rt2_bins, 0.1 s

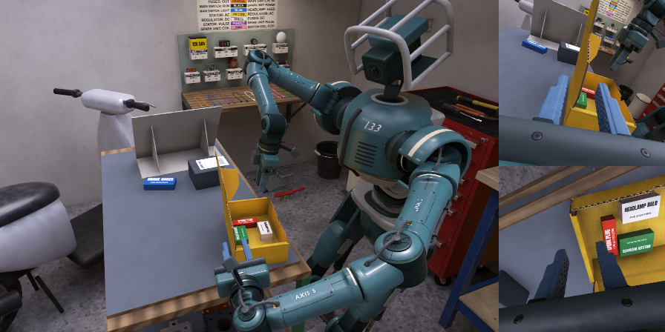R 369 -120 991, 17 -2 -99, 15 99 0, 34. L 548 170 1027, -15 -99 0, -98 15 12, 34. Base. Camera 733 771 1596, -30 -82 -49, -94 34 1

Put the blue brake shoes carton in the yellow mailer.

0 126 114 129 127 131 128 176 128 128 128 128 128 128 176 128 128 128
